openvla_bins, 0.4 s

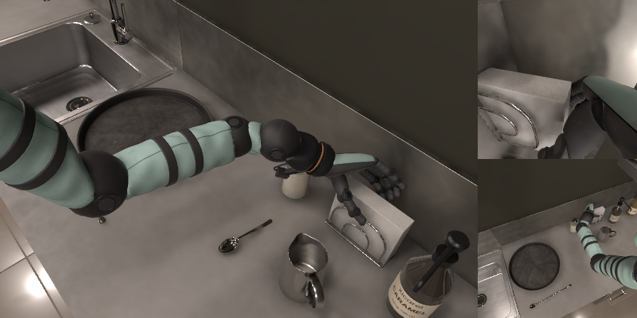R 260 91 763, 54 84 0, 75 -48 45, 66, tips 15 7 125, 24 87 125, 5 88 125, -14 88 122, -37 88 109. Camera 733, 2 -68 -74

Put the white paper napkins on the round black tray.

128 128 128 128 128 128 151 128 131 128 127 123 129 128 125 128 128 124 128 129 124 128
